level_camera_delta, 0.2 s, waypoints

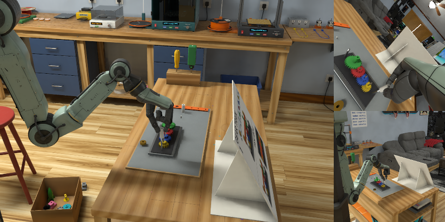R -12 613 1025, 8 98 -16, 100 -7 5, 1, tips 20 42 149, 22 71 150, 8 54 78, -13 51 69. Base. Camera 740, 1 47 88, 100 -1 0

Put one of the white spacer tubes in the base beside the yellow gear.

R500502501500500499499t500507498i501493498m500500500r500500500 B500500500
